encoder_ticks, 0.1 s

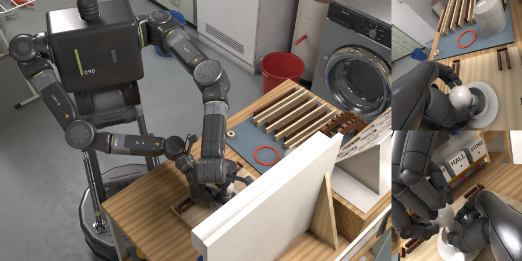R joints 53 -17 -84 55 -17 -49 153, 533 294 918, 38 81 -45, 90 -43 0, 12, tips 15 29 124, 15 66 125, 7 45 63, -10 43 56, -22 42 50. L joints 92 19 -113 42 98 -112 164, 538 301 966, 0 0 -100, 80 -60 0, 41, tips 15 -19 124, 24 -75 125, 6 -75 126, -10 -40 66, -21 -39 60. Torso joints 345. Base. Camera 1331 5 2107, -67 17 -72, 27 96 -2
2654,1852,1090,2679,1859,1487,3794,12,15,29,124,15,66,125,7,45,63,-10,43,56,-22,42,50,3097,2266,768,2531,3158,772,3909,41,15,-19,124,24,-75,125,6,-75,126,-10,-40,66,-21,-39,60,345,0,0,2048

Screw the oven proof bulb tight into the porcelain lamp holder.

2652,1851,1088,2675,1860,1488,3793,0,12,48,118,18,45,118,7,45,63,-10,44,56,-22,42,50,3097,2265,767,2528,3157,772,3907,24,16,-28,122,23,-69,124,6,-68,123,-10,-40,63,-21,-39,57,345,0,0,2048
